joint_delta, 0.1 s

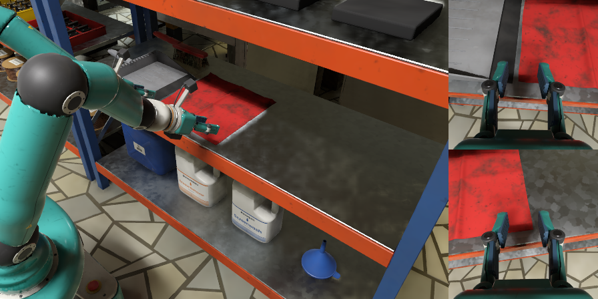R joints -6 18 125 -134 30 -52, 587 -225 688, 83 -10 -55, -12 -99 0, 42. L joints -30 32 116 -113 42 -58, 593 39 687, 84 4 -54, 5 -100 0, 42. Torso joints 190. Camera -11 -795 1278, 59 50 -63, 65 -76 0

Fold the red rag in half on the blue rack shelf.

R509522502460513538477 L500523497481508526477
